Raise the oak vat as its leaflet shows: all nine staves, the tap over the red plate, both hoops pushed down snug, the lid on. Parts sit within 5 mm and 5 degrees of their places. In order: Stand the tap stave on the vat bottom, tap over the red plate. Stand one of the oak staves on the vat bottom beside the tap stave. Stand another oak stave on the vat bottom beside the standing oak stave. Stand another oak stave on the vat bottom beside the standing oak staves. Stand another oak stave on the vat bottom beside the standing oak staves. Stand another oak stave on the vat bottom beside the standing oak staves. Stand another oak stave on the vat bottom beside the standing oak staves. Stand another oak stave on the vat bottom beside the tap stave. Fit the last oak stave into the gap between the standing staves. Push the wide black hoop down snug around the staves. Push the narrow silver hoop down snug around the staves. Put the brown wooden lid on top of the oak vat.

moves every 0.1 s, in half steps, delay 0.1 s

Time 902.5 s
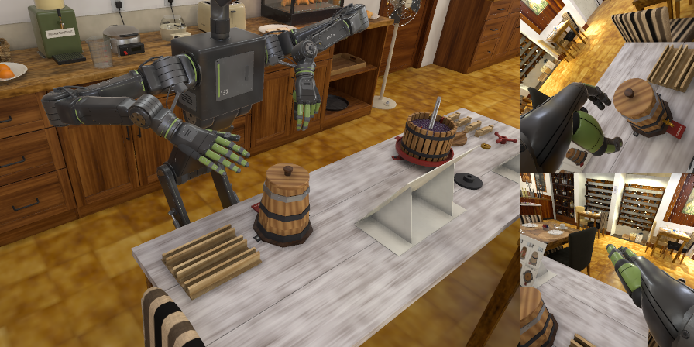C533 R482634470554581521570471435030t556604574i527643596m504654602r482645597l460623585e371618506 L537643548496600497487503599060t515490624i523416625m506415625r490460566l479461560e588580629

hold
hold
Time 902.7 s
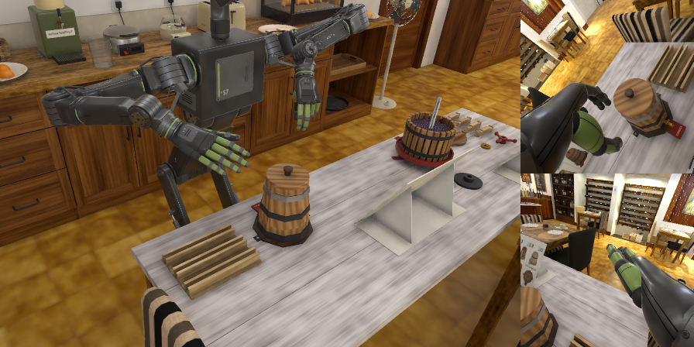C533 R482634470554581521570471435030t556604574i527643596m504654602r482645597l460623585e371618506 L537643548496600497487503599060t515490624i523416625m506415625r490460566l479461560e588580629

done
